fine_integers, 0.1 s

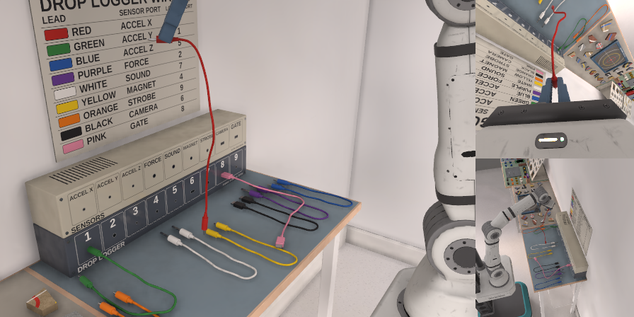R 523 201 1241, 31 30 -90, -71 70 -1, 10. Camera -14 752 1340, 54 -75 -39, -81 -58 0
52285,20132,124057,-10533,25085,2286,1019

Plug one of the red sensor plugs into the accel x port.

49888,24018,123836,-11400,24761,2604,14
